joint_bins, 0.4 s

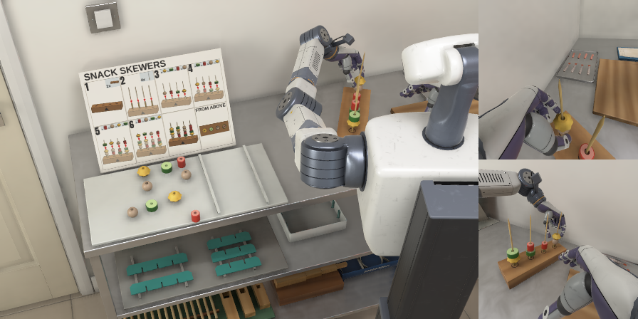R joints 74 56 -85 115 -117 36 -124, 535 -93 153, -3 48 -88, 94 32 14, 96, tips 15 -12 123, 21 106 124, 4 106 125, -13 107 122, -28 104 102. L joints 66 7 -35 36 73 -69 -15, 728 44 114, -27 -42 -87, -84 55 0, 26, tips 15 -19 124, 15 -75 125, 7 -44 73, -10 -42 63, -22 -40 56. Torso joints 730. Base. Camera -840 372 1261, 72 3 -69, 2 -100 -1

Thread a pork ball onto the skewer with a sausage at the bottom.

128 128 128 128 128 128 128 255 128 128 128 128 128 128 128 128 128 128 128 128 128 128 128 141 128 133 100 133 124 107 69 128 128 128 128 128 128 128 128 129 128 129 129 128 128 129 128 128 128 128
